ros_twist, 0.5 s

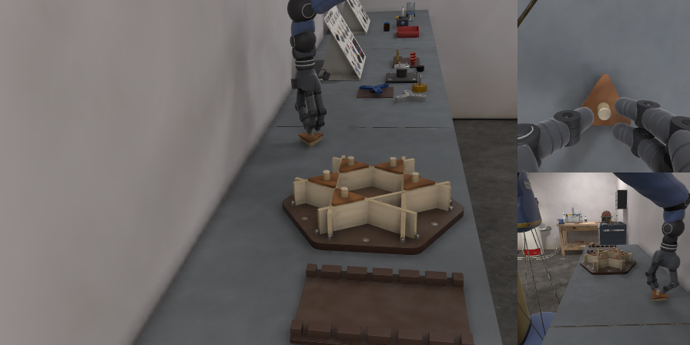R 764 -583 55, -4 7 -100, -43 90 8, 21, tips 0 -22 176, 15 21 178, -15 21 178. Camera 831 1173 669, 6 -91 -40, -100 -3 -7

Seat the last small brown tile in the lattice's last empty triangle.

twist: {linear: {x: 0.001, y: -0.002, z: -0.026}, angular: {x: 0.00, y: 0.00, z: 0.00}}
gripper: {position: 0.021}
thumb: {thumb_x: 0.000, thumb_y: 0.000, thumb_z: 0.000}
index: {index_x: 0.000, index_y: 0.000, index_z: 0.000}
middle: {middle_x: 0.000, middle_y: 0.000, middle_z: 0.000}
